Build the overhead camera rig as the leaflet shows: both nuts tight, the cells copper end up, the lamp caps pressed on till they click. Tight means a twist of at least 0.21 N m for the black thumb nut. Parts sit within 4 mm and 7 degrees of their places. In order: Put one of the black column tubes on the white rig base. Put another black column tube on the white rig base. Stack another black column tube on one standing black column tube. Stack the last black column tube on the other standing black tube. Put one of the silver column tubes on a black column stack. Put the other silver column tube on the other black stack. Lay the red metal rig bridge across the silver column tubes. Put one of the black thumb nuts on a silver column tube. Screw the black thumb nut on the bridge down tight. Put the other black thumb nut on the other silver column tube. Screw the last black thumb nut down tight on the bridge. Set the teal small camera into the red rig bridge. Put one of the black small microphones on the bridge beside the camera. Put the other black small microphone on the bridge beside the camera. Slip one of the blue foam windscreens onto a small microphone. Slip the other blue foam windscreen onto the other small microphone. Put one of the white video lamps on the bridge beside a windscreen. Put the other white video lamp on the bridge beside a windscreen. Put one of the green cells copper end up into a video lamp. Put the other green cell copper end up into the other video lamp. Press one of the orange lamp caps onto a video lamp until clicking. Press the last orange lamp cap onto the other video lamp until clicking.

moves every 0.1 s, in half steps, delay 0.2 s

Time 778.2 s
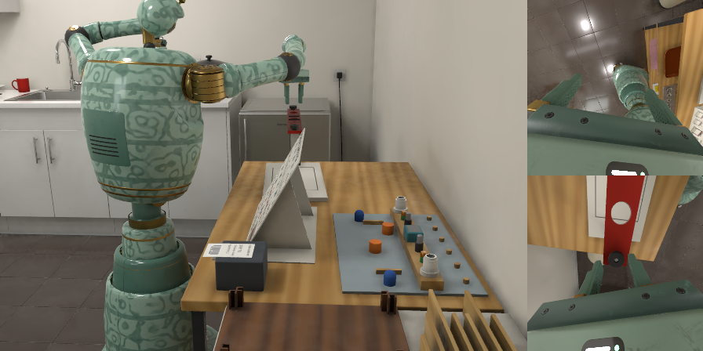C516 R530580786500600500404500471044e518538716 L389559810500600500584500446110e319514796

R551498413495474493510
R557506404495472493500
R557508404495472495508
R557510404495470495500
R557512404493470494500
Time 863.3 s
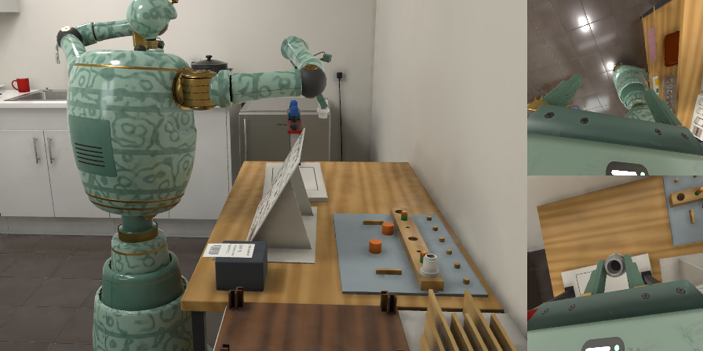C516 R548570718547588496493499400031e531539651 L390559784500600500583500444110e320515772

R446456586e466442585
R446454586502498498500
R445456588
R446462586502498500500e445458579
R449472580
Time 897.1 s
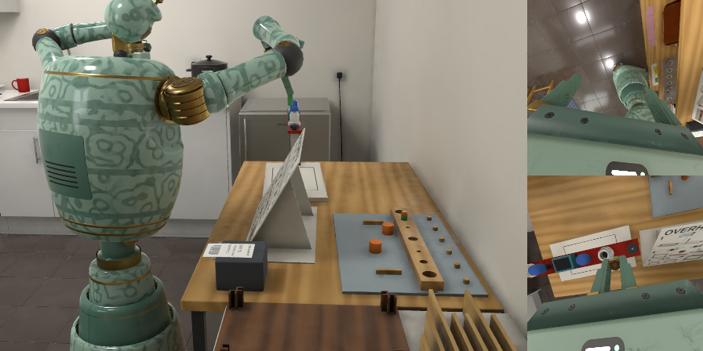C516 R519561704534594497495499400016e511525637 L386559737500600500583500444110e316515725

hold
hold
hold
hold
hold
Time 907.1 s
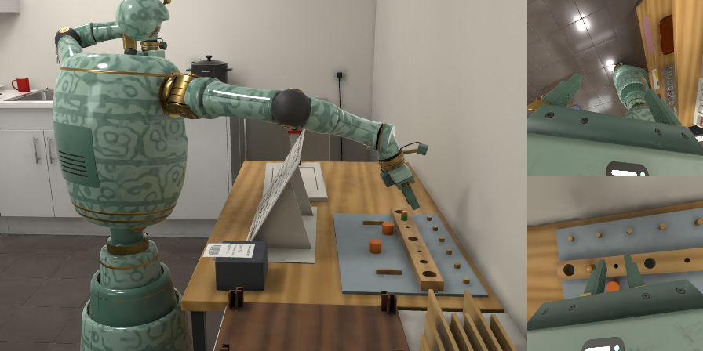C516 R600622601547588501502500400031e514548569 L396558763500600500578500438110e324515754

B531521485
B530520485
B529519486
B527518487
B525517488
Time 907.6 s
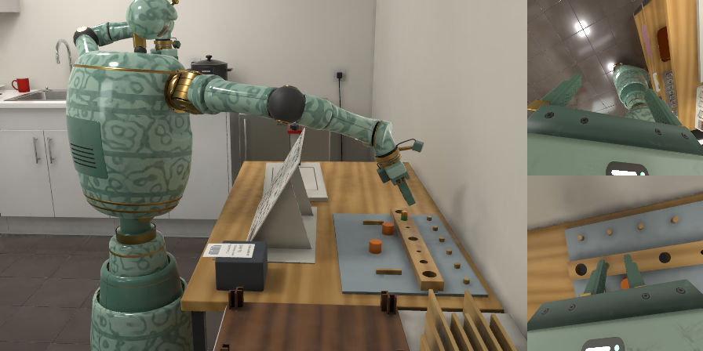C516 R599622609547588498496500400031e512548582 L405559783500600500575500434110e333515777

B523516489
B520514491
B516511492
B513508494
B509506495
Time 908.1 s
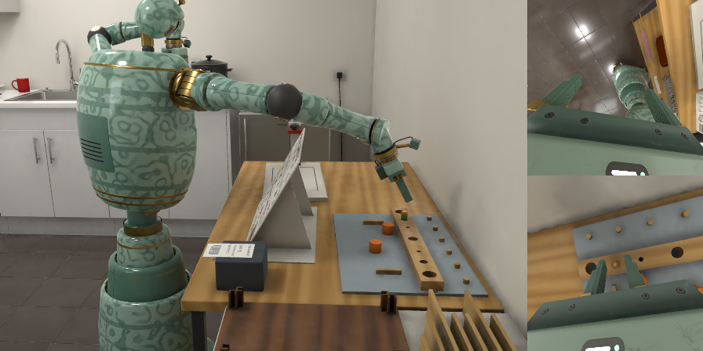C516 R599622616546588496492500400031e510548594 L413559798500600500572500430110e342515798

B505504497
hold
hold
hold
hold
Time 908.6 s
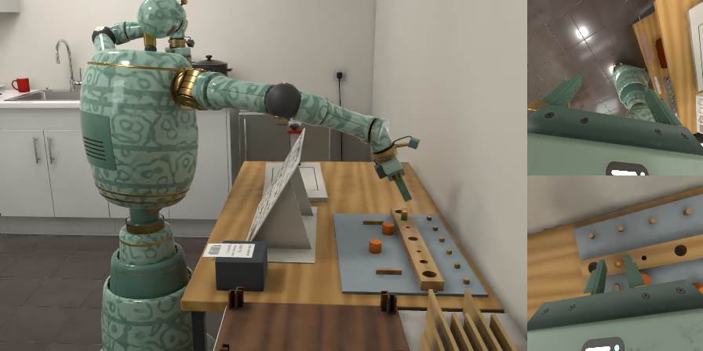C516 R599622617546588496491500400031e510548596 L414559801500600500571500430110e343515801

hold
hold
hold
R498510498
R498520498
R498526498
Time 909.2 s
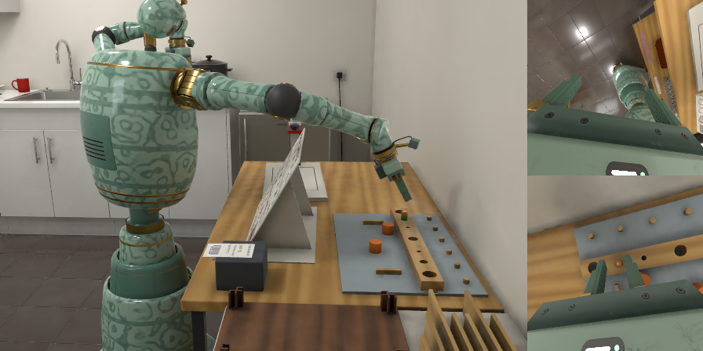C516 R599622617546588496491500400031e510548596 L414559801500600500571500430110e343515801

R498522498
R498514498
hold
hold
hold
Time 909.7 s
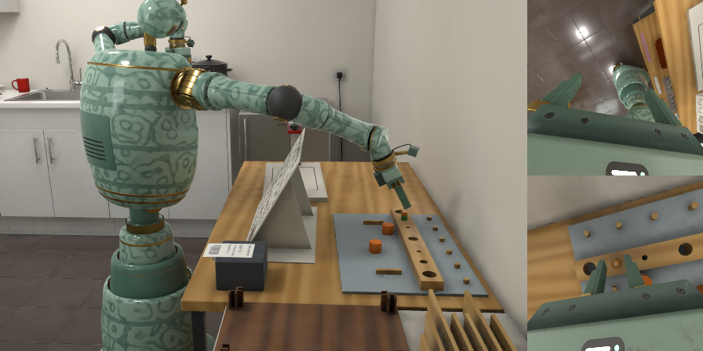C516 R599628616546588496491500400031e511550597 L414559801500600500571500430110e343515801

R498518502496500500500
R498536502494500500500
R498538502
R498528500
R500514498
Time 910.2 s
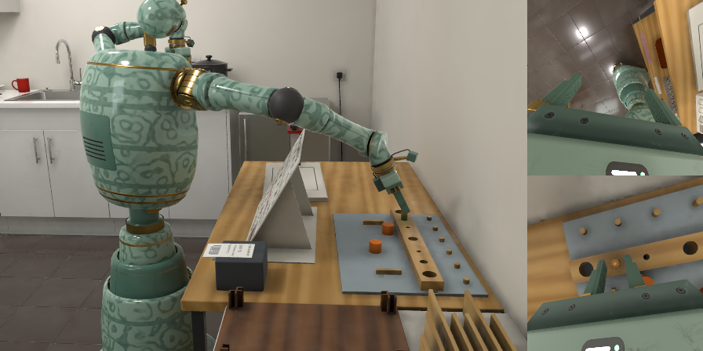C516 R599633617546588494491498400031e512551598 L414559801500600500571500430110e343515801

hold
hold
hold
R498500500500500500469
hold
hold
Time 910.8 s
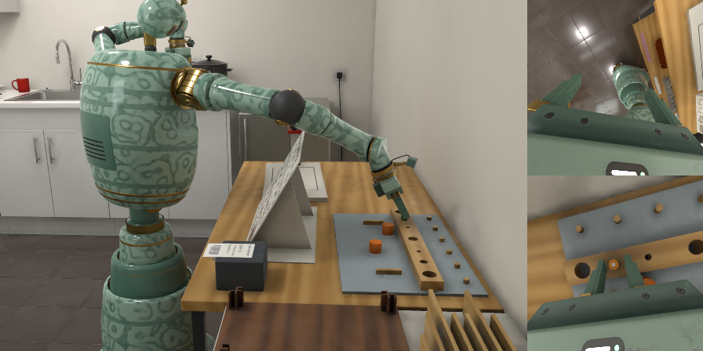C516 R599636616546588494491498400031e513553599 L414559801500600500571500430110e343515801

hold
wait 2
R500480500
R500462500
R496440504
R492428512
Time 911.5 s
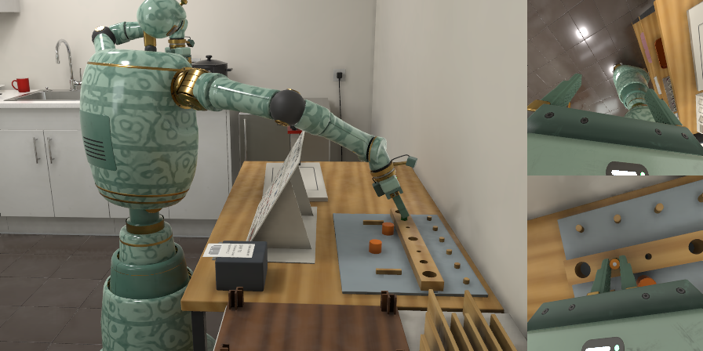C516 R599633617546588494491497400016e512551598 L414559801500600500571500430110e343515801

R480428534
R468436560
R460442576
R456444584
R454446586
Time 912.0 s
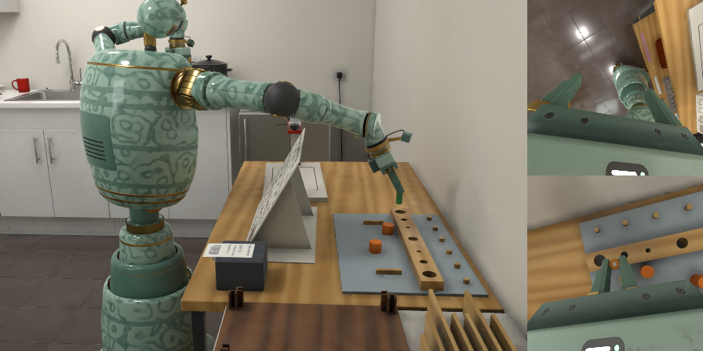C516 R595618624547588494491498400016e509547594 L414559800500600500571500430110e343515801

R454446588500498502500
R456448588
R456446588
R454446588
R454446586500498500500
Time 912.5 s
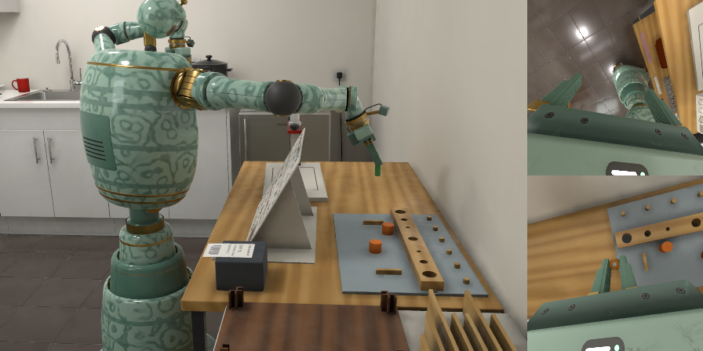C516 R583603646547588494491498400016e510546596 L414559801500600500571500430110e343515801

R454448586
R454448588e536510554
R454448590e538504562
R454450590
R452452590500498500500
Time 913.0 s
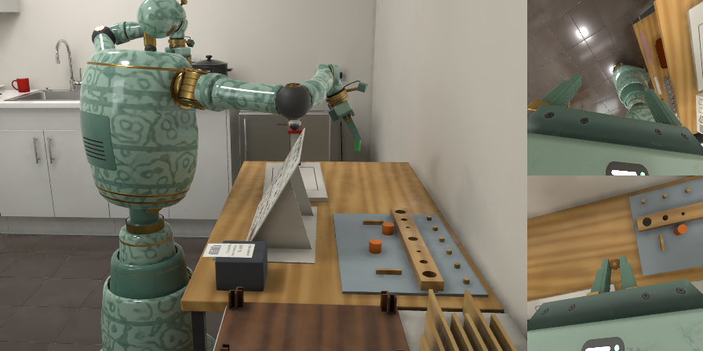C516 R570588672547588495492498400016e520550610 L414559801500600500571500430110e343515801

R452454588
R450456586
R450456588
R450458588
R450460588
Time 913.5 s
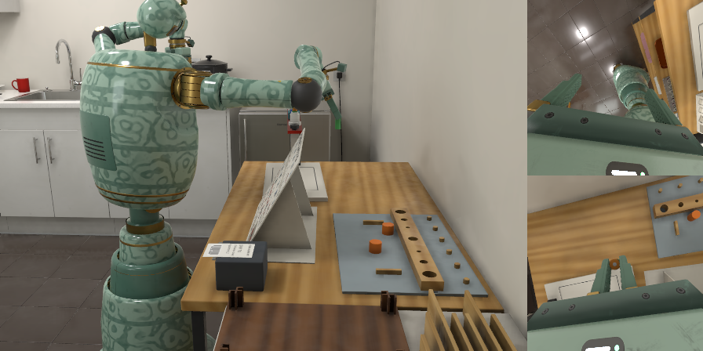C516 R558576696547588496493499400016e528546632 L414559801500600500571500430110e343515801

R450460588500498500500
R450462588e494442588
R448464590
R448464590
R446466590
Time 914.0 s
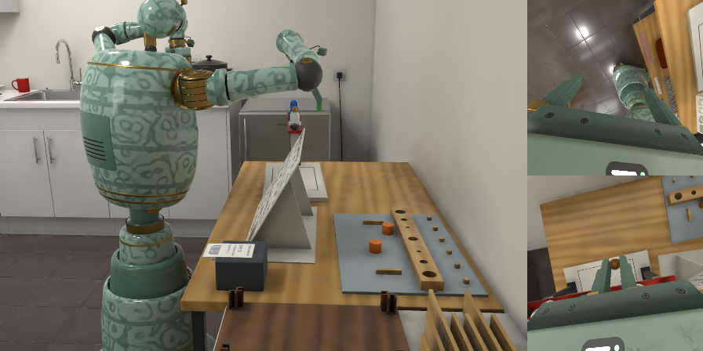C516 R545565720547588495493498400016e528532656 L414559801500600500571500430110e343515801

R448468590e464450586
R448470590e458456584
R448472588502498498500e454470586
R452488588e454492586
R456502586e454508582
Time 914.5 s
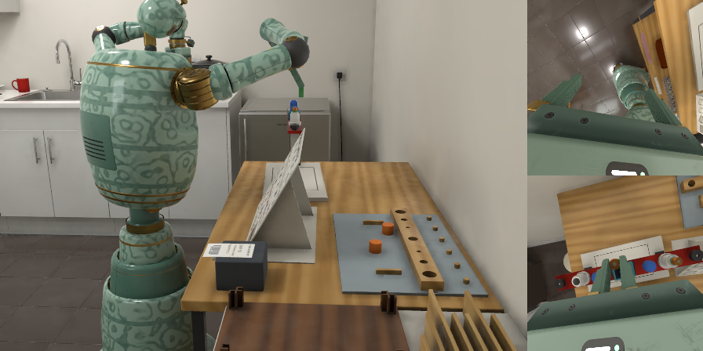C516 R531557745547588496493499400016e518521680 L414559801500600500571500430110e343515801

R460518582502498500500
R464528574
R472530556
R482526536
R494514518
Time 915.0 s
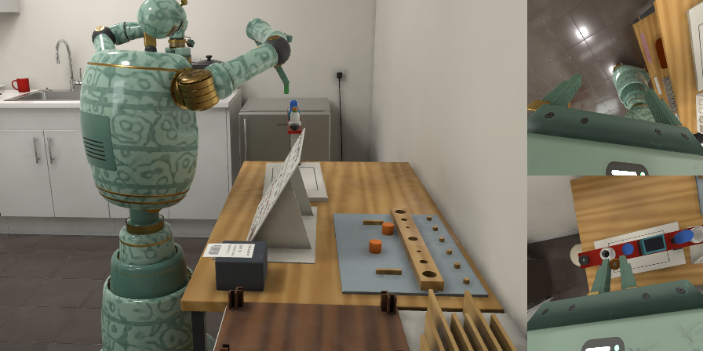C516 R521559765547588496494499400016e508524697 L414559801500600500571500430110e343515801

hold
R500500498
hold
hold
hold
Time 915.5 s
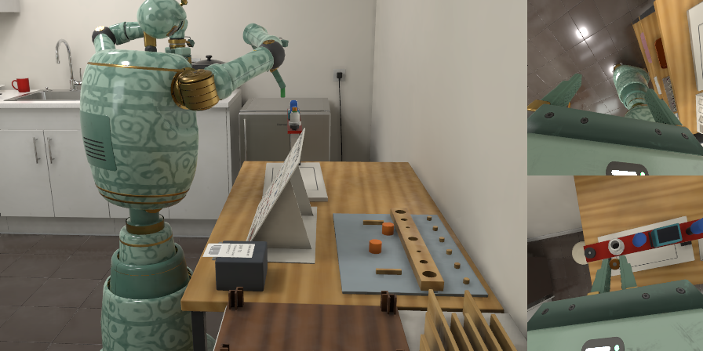C516 R518563770547588497495499400016e505527701 L414559801500600500571500430110e343515801

hold
R500498498
hold
hold
R500498500
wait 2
R514498498
R530500496
R542502496
R546504496502498500500
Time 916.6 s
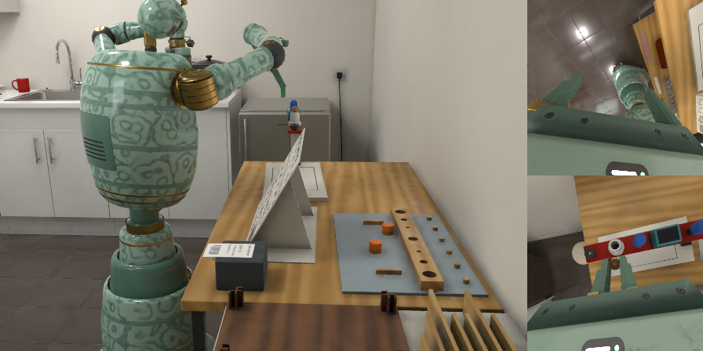C516 R520563770547588497495499400016e505527701 L414559801500600500571500430110e343515801

R534508496
R518512498
R504510500500500500500
hold
hold
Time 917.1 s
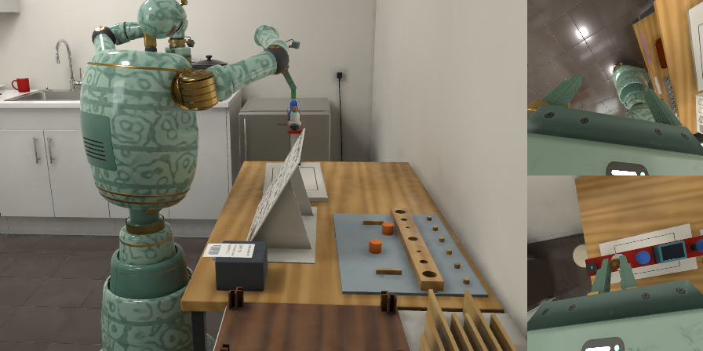C516 R529565769547588498495500400016e508531700 L414559801500600500571500430110e343515801

hold
hold
R500504500
R500508500
R500510498
R500510498
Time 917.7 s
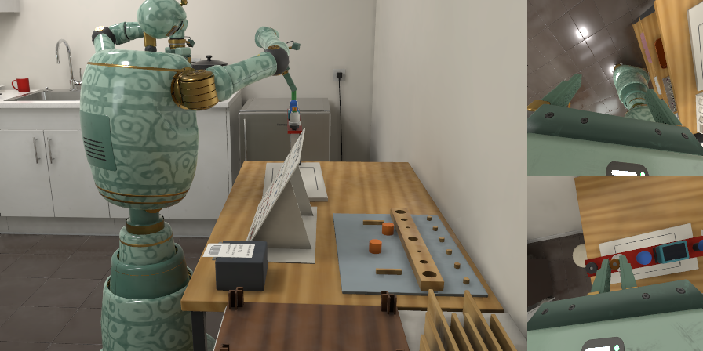C516 R529566769546589497495500400016e508531700 L414559801500600500571500430110e343515801

R500514498
R500520498
R500500500
hold
hold
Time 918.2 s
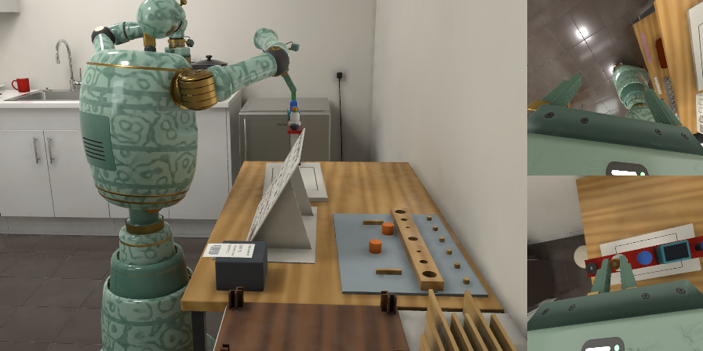C516 R529567769548588499495501400016e508532699 L414559800500600500571500430110e343515801

R500500498
hold
hold
R500504498
R500508498
hold
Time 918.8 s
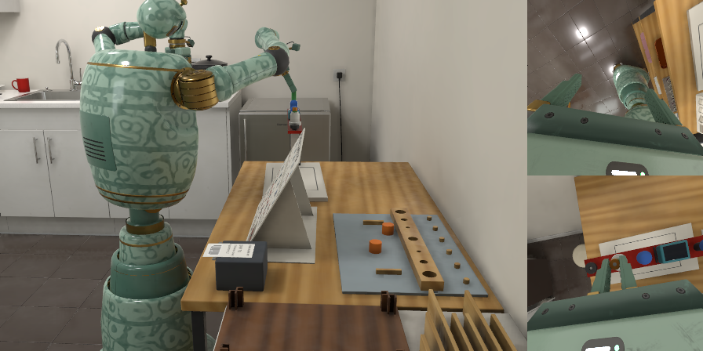C516 R529567769546589498495500400016e508532700 L414559801500600500571500430110e343515801

hold
hold
R500502498
R500496498496500502500
hold
R500498496
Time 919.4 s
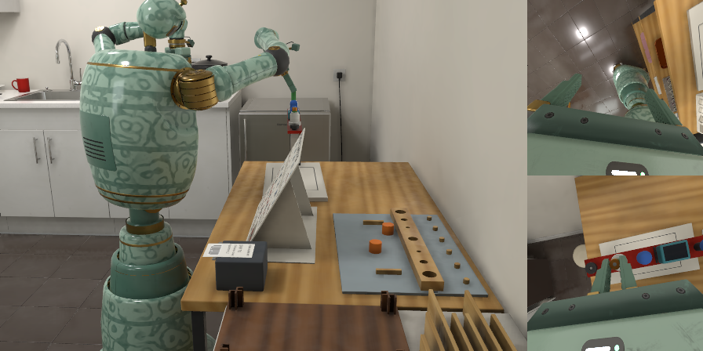C516 R529567769547588498495500400016e508532699 L414559801500600500571500430110e343515801

R498504496
R500508498
R500506500
hold
hold
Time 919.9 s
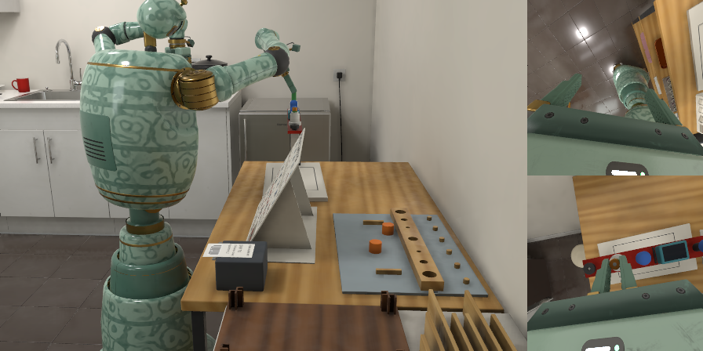C516 R529568769546589496495498400016e508532700 L414559801500600500571500430110e343515801

hold
R500504498
R500508498
R500510500
R498510500502502500500
R498512498
R500512498
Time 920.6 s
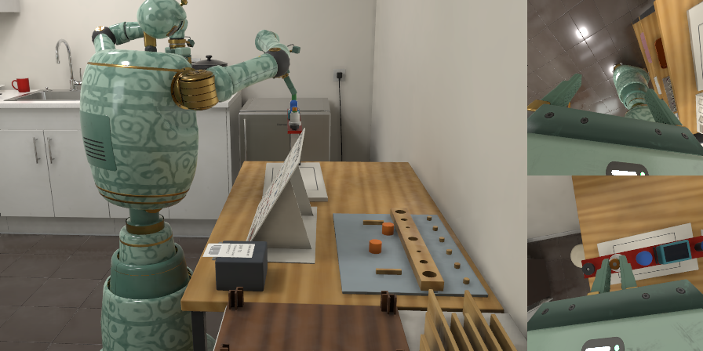C516 R529569769546589496495498400016e508533700 L414559801500600500571500430110e343515801

R500510498
R500510500
R500510500
R498510498
R498510498
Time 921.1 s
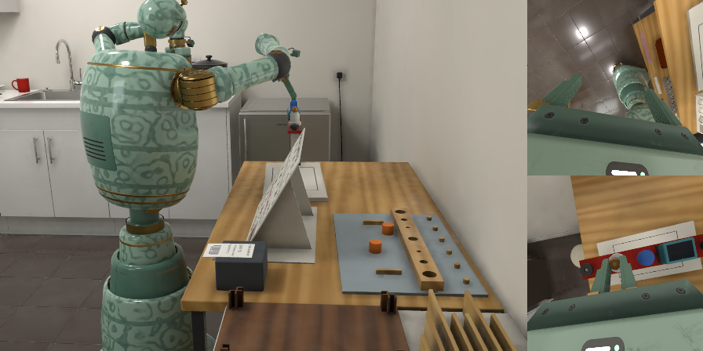C516 R529573769546589497494499400016e509535699 L414559801500600500571500430110e343515801

R500510500
R500508500
hold
hold
R500504500
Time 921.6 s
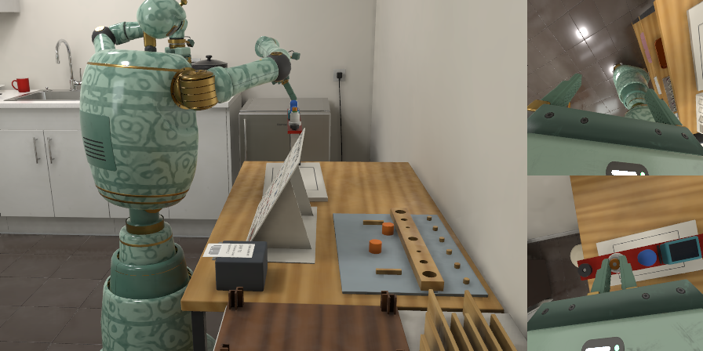C516 R529575769547588497494500400016e509536699 L414558800500600500571500430110e343515801

R500500500500500500515
R500500500500500500511
hold
hold
R500494498
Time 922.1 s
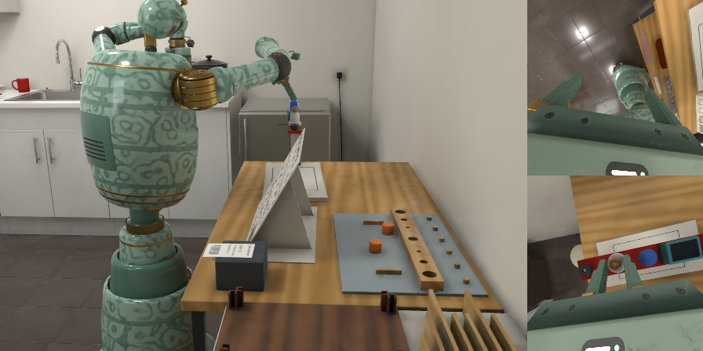C516 R529575769547588497494499400027e509536699 L414559801500600500571500430110e343515801

R500480498
R500464496502500500503
R506456478502500502500
R516456454500500502509
R528470428500500504500
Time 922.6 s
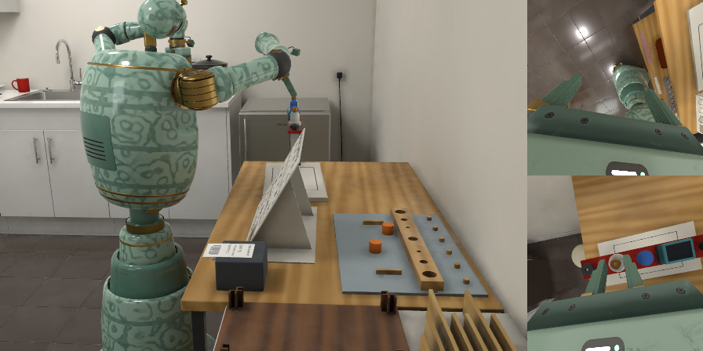C516 R529569767546589498494500400030e510532697 L414559801500600500571500430110e343515801

R536488406498500504507
R540500396498502506500
R540508394500502506500
R536518398500502506500
R534528400498500506500
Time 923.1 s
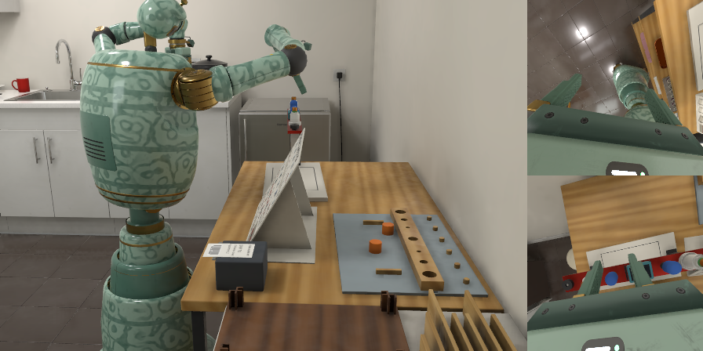C516 R539565744543590498494501400045e523530674 L414559801500600500571500430110e343515801

R534538402498500506500
R532546402500502506500
R532550402500502506500
R532552404498500506500
R532550406498500506500
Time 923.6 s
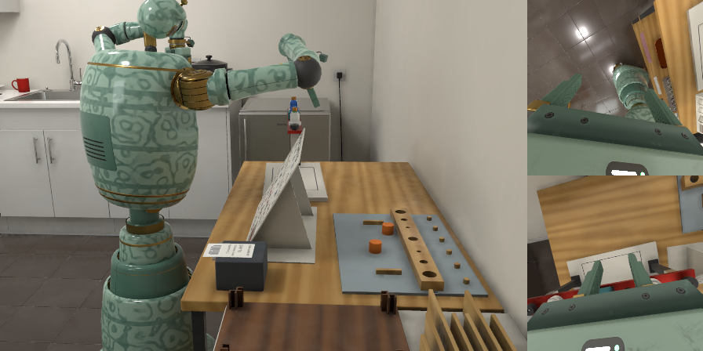C516 R547574720539592498494501400045e529536653 L414559801500600500571500430110e343515801

R530550404500502506500
R530550404
R532550406500500504500
R532550408500500506500
R532550406500502506500
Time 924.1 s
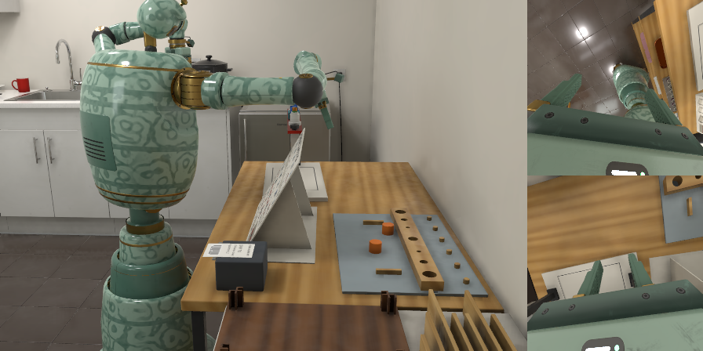C516 R555588695536593498493500400045e527546627 L414559801500600500571500430110e343515801

R530548406500502506500
R530548406
R530550406502500504500
R532550406502500504500
R532548406502502504500
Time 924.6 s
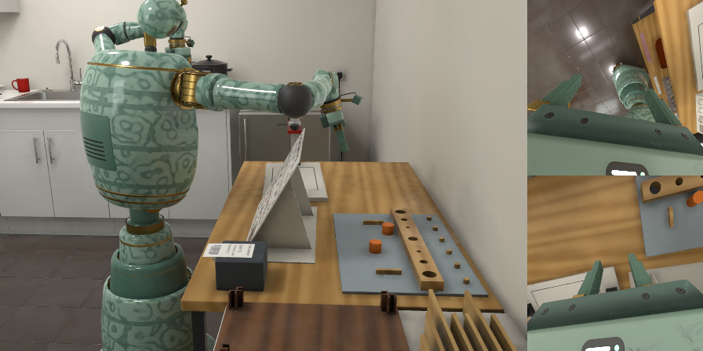C516 R564603667530595498493500400045e516549603 L414559801500600500571500430110e343515801

R532548406500502504500
R532548406500502504500
R532548406500500504500
R532548406502500504500
R532550406502502504500
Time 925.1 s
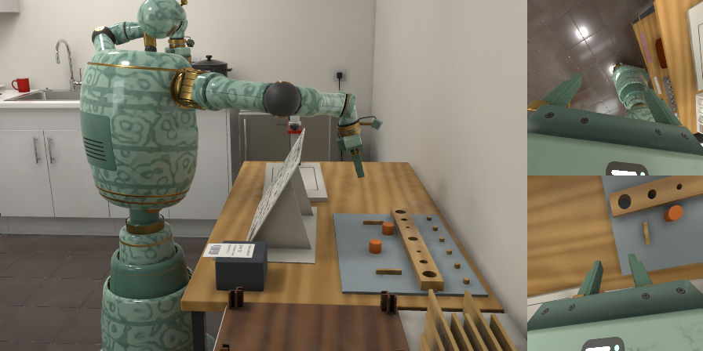C516 R573616641526597498492500400045e508546593 L414559801500600500571500430110e343515801

R530548406500502504500
R532548408500500504500
R530546410
R528544416500500502500
R522534436
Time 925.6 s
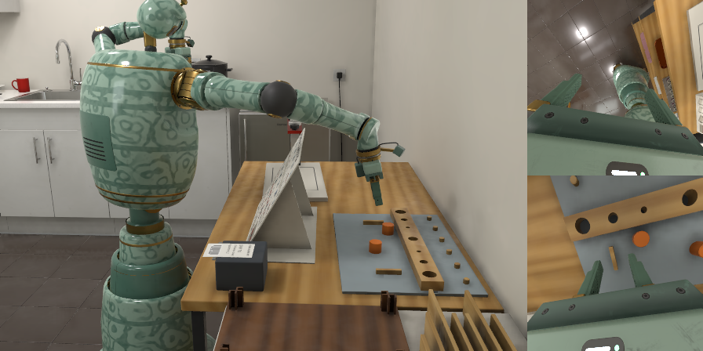C516 R581629616522598498492500400045e507547593 L414559801500600500571500430110e343515801

R516522458500502502500
R508510480
hold
hold
hold
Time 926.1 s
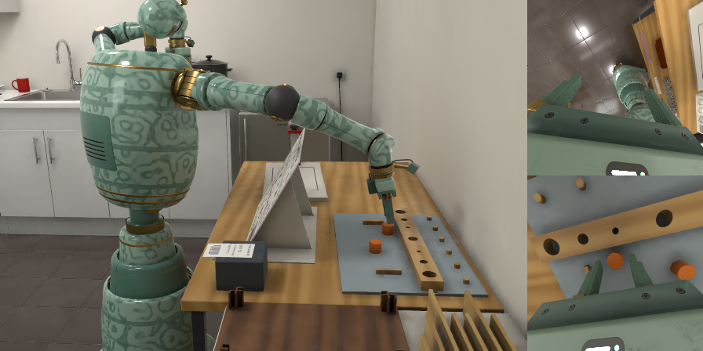C516 R585634606520598498491500400045e509549595 L414559801500600500571500430110e343515801

hold
hold
R498500502
hold
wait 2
R498510500498498498500
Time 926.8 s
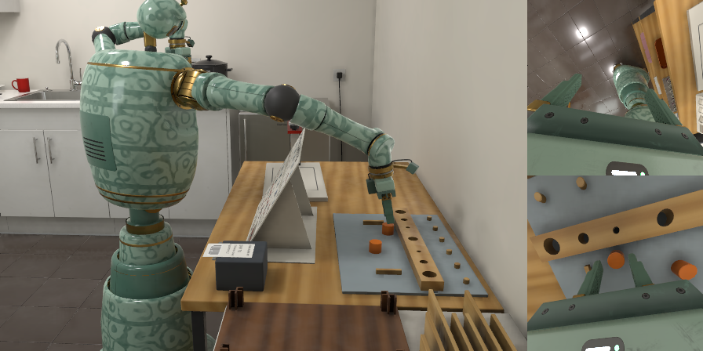C516 R584635606520598498491500400045e509549595 L414559801500600500571500430110e343515801

R498524498496498498500
R500532498
R500534498498500498500
R500528500
R500518500
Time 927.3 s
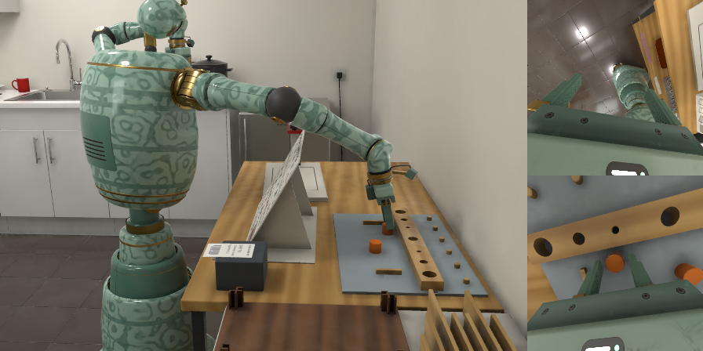C516 R584640606521598497492498400045e510551596 L414559801500600500571500430110e343515801

R500508500
hold
hold
R498498500500500500460
R498498500500500500460
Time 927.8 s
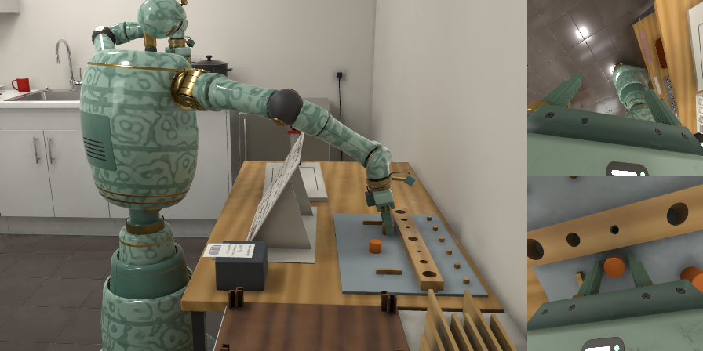C516 R584643606522598496492498400045e512552598 L414559801500600500571500430110e343515801

R500500498500500500469
R500500498
hold
hold
R500480500
R498460502
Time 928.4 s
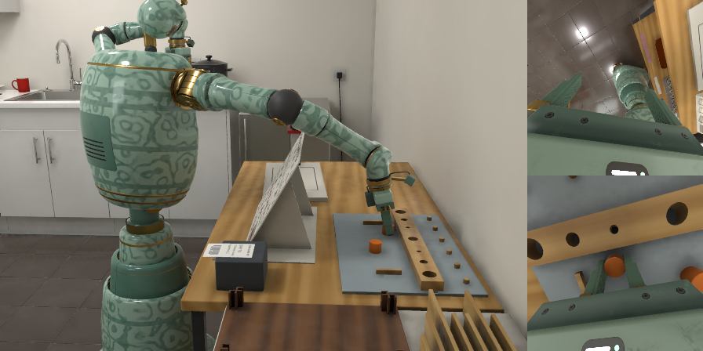C516 R584643606522598496492498400031e512552598 L414559801500600500571500430110e343515801

R492442516
R486432534500498500500
R476434560500496502500
R466440582502494502500
R462446592502492502500
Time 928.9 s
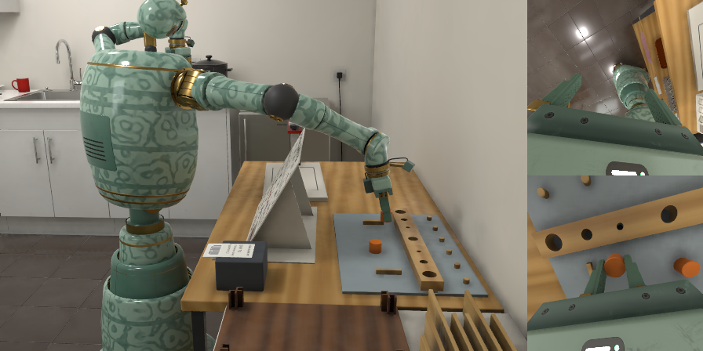C516 R583632609522597496492498400031e508548593 L414559801500600500571500430110e343515801

R460446596500492502500
R460444596500494502500
R462446596500494502500
R462446594500492502500
R460446596500492502500
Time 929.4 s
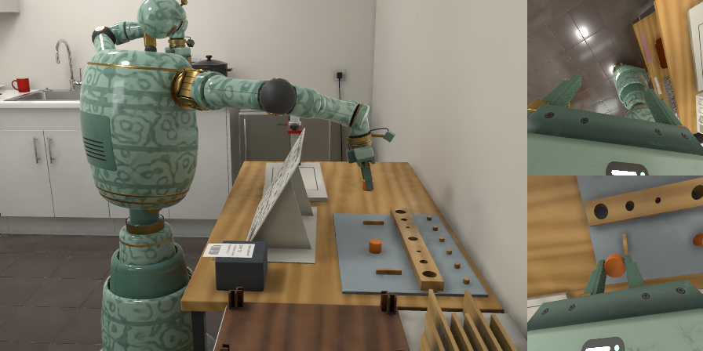C516 R573616635522597498498498400031e507545592 L414559801500600500571500430110e343515801

R460446596500492502500
R462446596502492502500
R462444594502494502500
R462444594500494500500e540506552
R462446594498492500500
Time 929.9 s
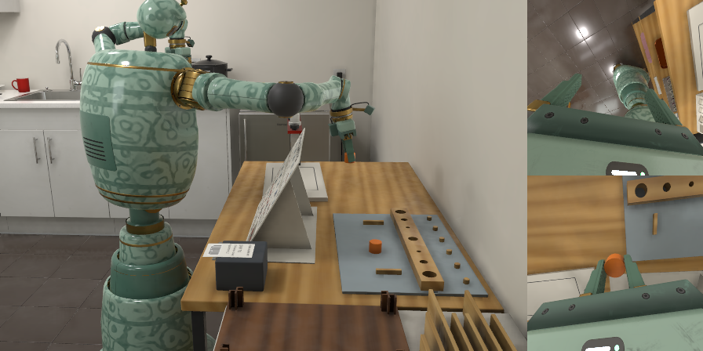C516 R563601661522598500505499400031e514549601 L414559801500600500571500430110e343515801

R462444594500492500500
R460446594500494502500
R462444594500494502500
R464446592500492500500
R462446592500492500500
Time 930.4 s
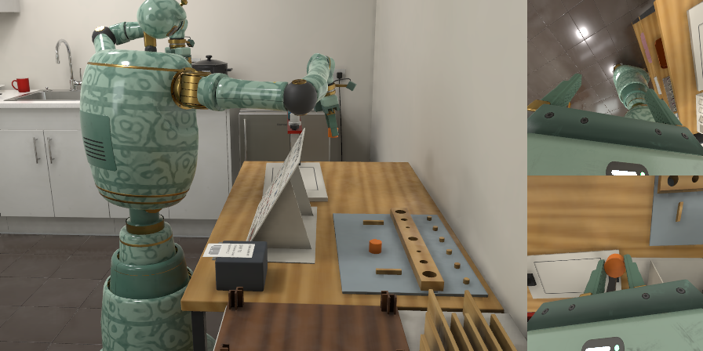C516 R554588684521598501510499401031e523548615 L414559801500600500571500430110e343515801

R462446592500494500500
R462444594500494500500
R462448594500494500500
R460454592502494500500
R460460592502492500500
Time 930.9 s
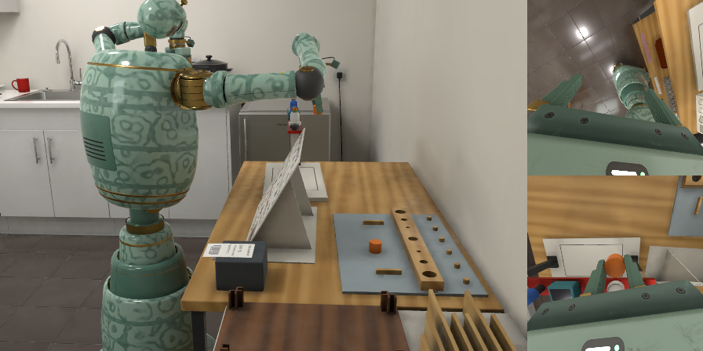C516 R544574709521598502516499401031e529541639 L414559801500600500571500430110e343515801

R458466592502492500500
R456474594502494500500
R456484596502494498500
R454492596502492498500
R452500596502492500500
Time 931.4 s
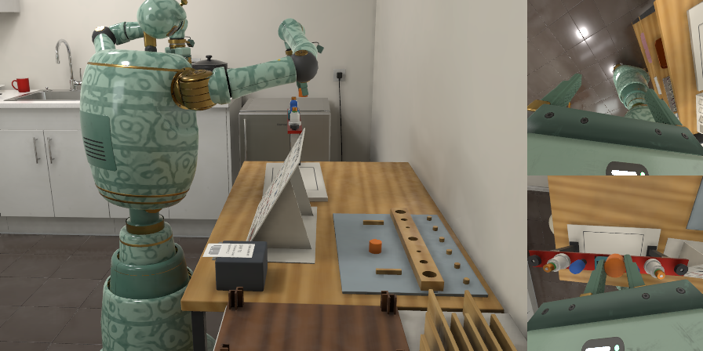C516 R532564737520598504523499403031e525531669 L414559801500600500571500430110e343515801

R454508594502494500500
R456512586502494500500
R466512566
R476510544502496500500
R488508522
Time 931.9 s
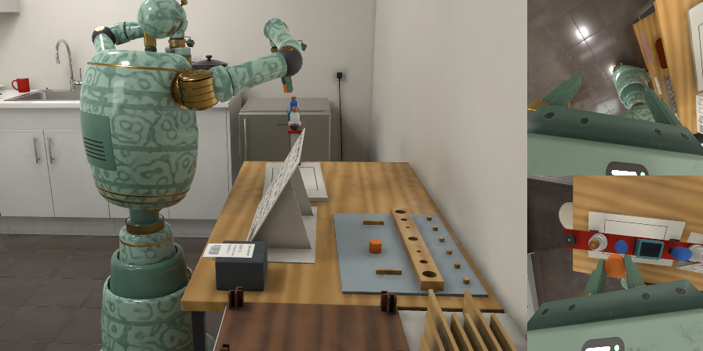C516 R522564760520598505528499404031e516531688 L414559801500600500571500430110e343515801

hold
R500500500502500500500
R500498498
hold
R502498500
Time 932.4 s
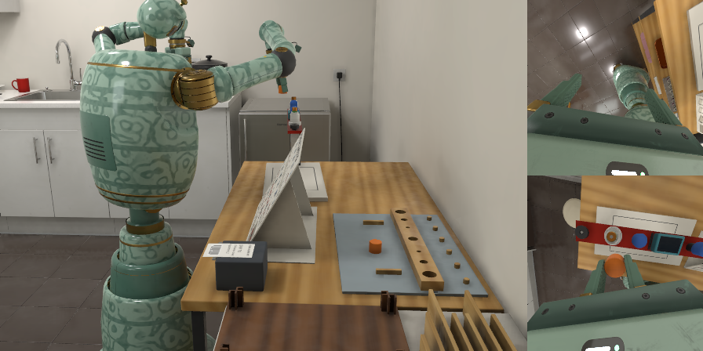C516 R518566766520598506530500405031e513532694 L414559801500600500571500430110e343515801

R516500504
R530502508
R540502512
R546504514502500498500
R534510510
